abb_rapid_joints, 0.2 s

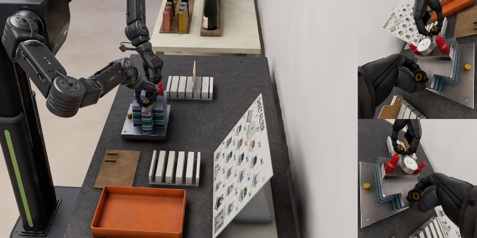R joints 65 51 -90 123 43 -52 41, 441 -87 964, 0 1 -100, 74 67 1, 27, tips 13 19 104, 20 58 105, 5 59 105, -8 34 48, -18 34 44. L joints 95 43 -125 123 37 -39 66, 441 79 965, 0 0 -100, -74 67 0, 28, tips 12 -19 104, 20 -58 105, 5 -60 105, -8 -34 48, -18 -34 44. Torso joints 820. Base. Camera 698 -1558 1882, -8 83 -56, 100 8 -1
T_ROB_R: MoveAbsJ [65.4,50.9,-90.0,123.0,42.6,-52.0,41.2], vmax, fine, tool0;
T_ROB_R: g_MoveTo 27.0;
T_ROB_R: Set_thumb [12.7,19.0,104.4];
T_ROB_R: Set_index [20.0,58.1,105.3];
T_ROB_R: Set_middle [5.3,59.1,105.3];
T_ROB_R: Set_ring [-8.3,34.4,47.5];
T_ROB_R: Set_little [-18.2,34.0,43.8];
T_ROB_L: MoveAbsJ [95.3,42.7,-124.7,122.7,37.0,-38.8,66.0], vmax, fine, tool0;
T_ROB_L: g_MoveTo 27.6;
T_ROB_L: Set_thumb [12.4,-19.2,104.5];
T_ROB_L: Set_index [19.9,-58.4,105.3];
T_ROB_L: Set_middle [5.5,-60.4,105.1];
T_ROB_L: Set_ring [-8.0,-34.4,48.0];
T_ROB_L: Set_little [-17.9,-33.7,43.6];
Set_torso [819.8];
Set_base [0.0,0.0,0.0];

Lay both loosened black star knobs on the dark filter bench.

T_ROB_R: MoveAbsJ [67.0,51.3,-89.2,124.4,44.6,-53.5,41.1], vmax, fine, tool0;
T_ROB_R: g_MoveTo 12.3;
T_ROB_R: Set_thumb [14.7,34.7,100.5];
T_ROB_R: Set_index [18.9,50.5,103.5];
T_ROB_R: Set_middle [5.3,51.1,102.3];
T_ROB_R: Set_ring [-8.4,34.6,47.2];
T_ROB_R: Set_little [-18.2,34.8,43.0];
T_ROB_L: MoveAbsJ [97.8,43.3,-124.7,124.1,39.6,-39.2,64.9], vmax, fine, tool0;
T_ROB_L: g_MoveTo 13.0;
T_ROB_L: Set_thumb [14.4,-34.1,100.3];
T_ROB_L: Set_index [19.0,-50.4,103.3];
T_ROB_L: Set_middle [5.5,-52.3,103.1];
T_ROB_L: Set_ring [-9.0,-35.2,47.1];
T_ROB_L: Set_little [-17.9,-34.5,42.8];
Set_base [0.1,0.1,0.0];
